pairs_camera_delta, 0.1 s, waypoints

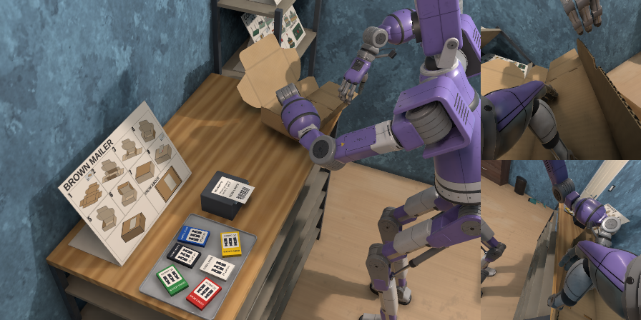R 418 -235 1920, 0 73 68, -68 50 -54, 62, tips 15 8 125, 21 85 126, 4 85 126, -12 86 122. L 219 -143 1968, 1 71 70, -39 65 -65, 96, tips 15 23 117, 21 -116 118, 4 -117 119, -13 -117 115. Base. Camera 2067, 0 -73 -68

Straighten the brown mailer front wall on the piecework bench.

R: position x=-1 y=+0 z=+0 rotation rx=+0.0 ry=+0.6 rz=+0.3 grip=-1 thumb thumb_x=+0 thumb_y=+0 thumb_z=+0 index index_x=+0 index_y=+0 index_z=+0 middle middle_x=+0 middle_y=-1 middle_z=+1 ring ring_x=+0 ring_y=+0 ring_z=+0 | L: position x=+1 y=+4 z=+3 rotation rx=+0.7 ry=+0.1 rz=-0.7 thumb thumb_x=+0 thumb_y=-1 thumb_z=+0 index index_x=+0 index_y=+0 index_z=+0 middle middle_x=+0 middle_y=+1 middle_z=+1 ring ring_x=+0 ring_y=-1 ring_z=+1 | base forward=+0 left=+0 turn_left=+0.0
